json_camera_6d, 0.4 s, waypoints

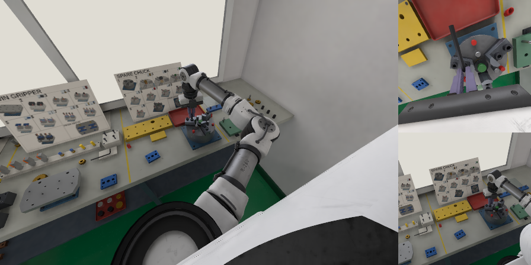R -40 -96 717, 0 66 75, 95 -24 21, 7. Base. Head -26 49. Camera 1475, 0 -66 -75
{"arm": {"position": [-0.040, -0.096, 0.717], "rotation": [-0.318, -0.708, 0.630, 0.948, -0.238, 0.211], "gripper": 0.007}, "base": [0.000, 0.000, 0.000], "head": [-0.450, 0.849]}

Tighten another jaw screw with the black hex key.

{"arm": {"position": [-0.040, -0.097, 0.717], "rotation": [0.486, -0.657, 0.577, 0.874, 0.366, -0.320], "gripper": 0.000}, "base": [0.000, 0.000, 0.000], "head": [-0.450, 0.849]}
